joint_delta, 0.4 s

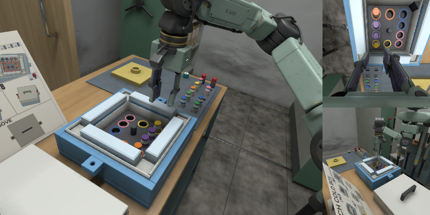R joints 54 111 -72 107 -64 100 -32, 661 36 973, 1 1 -100, 100 0 1, 38. Torso joints 580. Base. Camera 488 452 1260, 31 -75 -58, -87 -47 13

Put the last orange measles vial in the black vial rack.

R633449505495455530359500 B500500500
